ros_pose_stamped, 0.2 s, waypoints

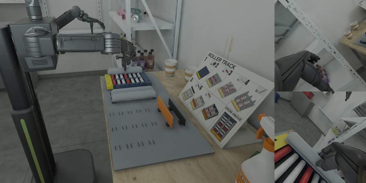R 519 117 66, 3 7 -100, 1 100 7, 0, tips 12 36 104, 19 46 105, 5 45 106, -9 36 47, -18 35 43. L 390 441 280, 31 0 -95, -95 0 -31, 81, tips 13 10 103, 18 -89 104, 3 -90 105, -11 -90 102, -24 -88 86. Base. Camera 252 -1100 541, 25 85 -46, 96 -28 0
right_pose: {position: {x: 0.5189, y: 0.1171, z: 0.0664}, orientation: {x: 0.004, y: 0.999, z: 0.036, w: 0.013}}
right_gripper: {position: 0.0000}
right_thumb: {thumb_x: 0.0124, thumb_y: 0.0355, thumb_z: 0.1040}
right_index: {index_x: 0.0190, index_y: 0.0460, index_z: 0.1049}
right_middle: {middle_x: 0.0050, middle_y: 0.0453, middle_z: 0.1057}
right_ring: {ring_x: -0.0089, ring_y: 0.0359, ring_z: 0.0471}
right_little: {little_x: -0.0183, little_y: 0.0348, little_z: 0.0432}
left_pose: {position: {x: 0.3895, y: 0.4413, z: 0.2800}, orientation: {x: -0.699, y: 0.698, z: -0.110, w: 0.112}}
left_gripper: {position: 0.0806}
left_thumb: {thumb_x: 0.0127, thumb_y: 0.0103, thumb_z: 0.1033}
left_index: {index_x: 0.0177, index_y: -0.0890, index_z: 0.1043}
left_middle: {middle_x: 0.0033, middle_y: -0.0895, middle_z: 0.1052}
left_ring: {ring_x: -0.0106, ring_y: -0.0901, ring_z: 0.1021}
left_little: {little_x: -0.0237, little_y: -0.0879, little_z: 0.0857}
base: {forward: 0.0000, left: 0.0000, turn_left: 0.000}

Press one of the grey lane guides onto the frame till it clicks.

right_pose: {position: {x: 0.5188, y: 0.1167, z: 0.0646}, orientation: {x: 0.005, y: 0.999, z: 0.036, w: 0.013}}
right_gripper: {position: 0.0004}
right_thumb: {thumb_x: 0.0167, thumb_y: 0.0695, thumb_z: 0.0820}
right_index: {index_x: 0.0158, index_y: 0.0278, index_z: 0.0956}
right_middle: {middle_x: 0.0034, middle_y: 0.0265, middle_z: 0.0937}
right_ring: {ring_x: -0.0091, ring_y: 0.0361, ring_z: 0.0470}
right_little: {little_x: -0.0179, little_y: 0.0348, little_z: 0.0432}
left_pose: {position: {x: 0.3894, y: 0.4414, z: 0.2800}, orientation: {x: -0.699, y: 0.698, z: -0.111, w: 0.112}}
left_thumb: {thumb_x: 0.0126, thumb_y: 0.0103, thumb_z: 0.1033}
base: {forward: 0.0000, left: -0.0001, turn_left: 0.000}
